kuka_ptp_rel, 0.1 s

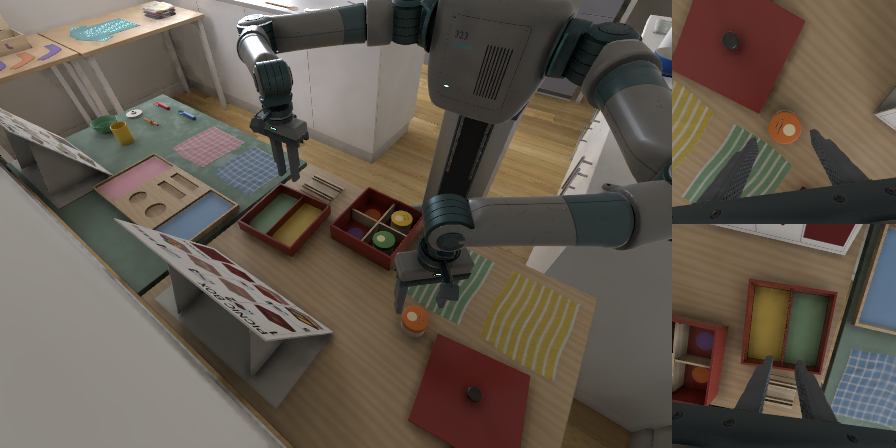R joints 84 53 -82 112 -93 94 -126, 561 -297 160, 0 0 -100, 8 -100 0, 35. L joints 86 31 -94 89 -94 84 -77, 661 164 92, 0 0 -100, 70 -71 0, 81. Torso joints 668. Base. Camera 1022 235 722, -52 -42 -75, -61 79 -3

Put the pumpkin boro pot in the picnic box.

L: PTP_REL {A1 -0.73, A2 -0.18, A3 -0.23, A4 -0.53, A5 -0.57, A6 -0.65, A7 -0.23}
L: GRIP(83.4)
